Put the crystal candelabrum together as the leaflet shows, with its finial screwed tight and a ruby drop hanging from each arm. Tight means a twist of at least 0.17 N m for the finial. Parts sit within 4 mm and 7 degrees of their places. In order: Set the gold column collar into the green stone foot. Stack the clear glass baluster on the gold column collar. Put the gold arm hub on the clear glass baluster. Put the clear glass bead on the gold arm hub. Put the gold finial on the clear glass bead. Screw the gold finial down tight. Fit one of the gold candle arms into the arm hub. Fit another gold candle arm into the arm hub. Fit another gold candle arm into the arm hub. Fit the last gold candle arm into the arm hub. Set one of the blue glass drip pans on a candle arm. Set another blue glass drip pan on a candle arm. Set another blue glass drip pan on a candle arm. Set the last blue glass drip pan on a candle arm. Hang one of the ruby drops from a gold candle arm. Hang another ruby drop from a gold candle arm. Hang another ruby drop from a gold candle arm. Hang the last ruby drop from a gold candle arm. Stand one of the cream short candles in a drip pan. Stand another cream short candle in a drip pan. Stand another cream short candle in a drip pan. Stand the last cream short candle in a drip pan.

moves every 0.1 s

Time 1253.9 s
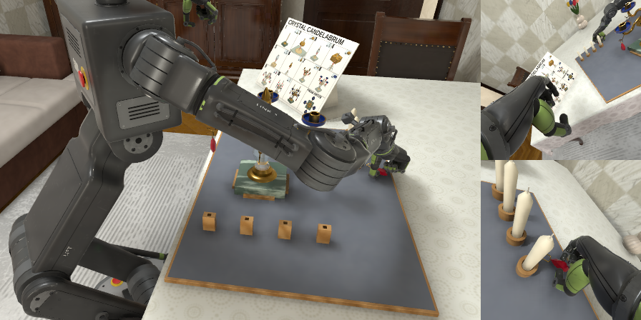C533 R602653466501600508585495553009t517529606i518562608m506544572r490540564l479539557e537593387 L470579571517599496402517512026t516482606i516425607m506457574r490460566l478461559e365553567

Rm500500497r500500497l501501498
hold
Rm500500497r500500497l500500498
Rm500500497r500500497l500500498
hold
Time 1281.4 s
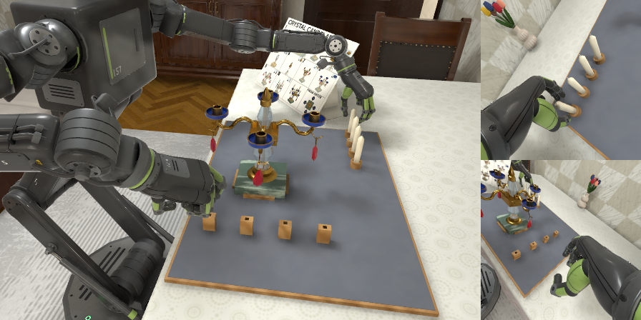C533 R481601367500596527595492530026t516518606i516575607m506543574r490540566l478539560e383560348 L592633519499600499428500569040t515480624i523426625m506425625r490460567l479461560e504586559

L498501502t500498500m500501500r500500499l500500499
L498501503t500493499i500502500m500503499r500500497l500500498
Lt500498500i500500501m500501500r500500499l500500499
L499500501t500495500i500502500m500503500r500500499l500500499
Lt500502501i500501500m500500501r500500502l500500501
hold
Lt500503500r500500501
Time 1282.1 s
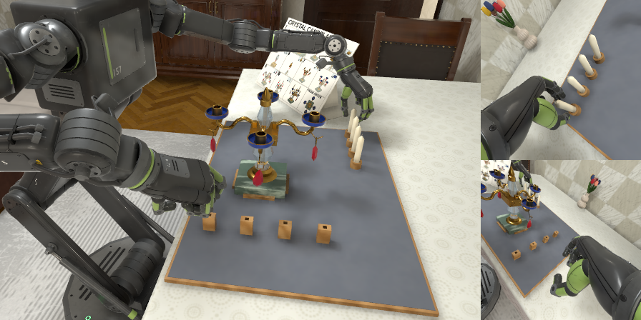C533 R481601367500596527595492530026t516518606i516575607m506543574r490540566l478539560e383560348 L592633519499600500427500569035t515477625i523428625m506428626r490460566l478461559e504586560

hold
hold
hold
L499500500
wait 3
Lt500495500i500505500m500506500
hold
Li500505500m500506499
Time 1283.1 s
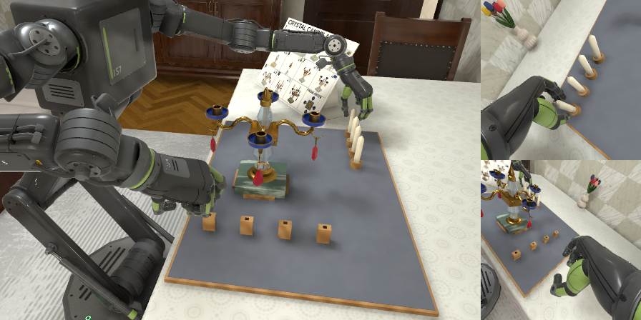C533 R481601367500596527595492530026t516518606i516575607m506543574r490540566l478539560e383560348 L592633519499600500427500569027t515474624i523432625m506433626r490460566l478461560e504586560

Lt500496500i500505500m500506499
Li500505500m500505500
Lt500496500i500505500m500504500
Lt500496500i500505500m500504500
Lt500496500i500505500m500505500
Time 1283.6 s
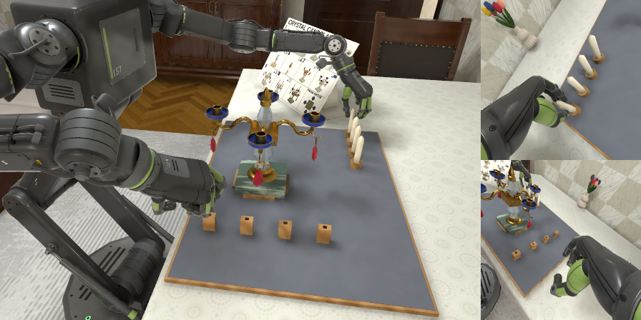C533 R481601367500596527595492530026t516518606i516575607m506543574r490540566l478539560e383560348 L592633519499600500427500569014t515469624i523440626m506440625r490460566l478461560e504586560

Lt500496500i500505500m500505500
Lt500501500i500506500m500505500
Lt500497499i500501499m500501499
Lt501492498i499502499m500501499r500500498l501500499
Lt501487496i499502498m500502498r500500497l501500497
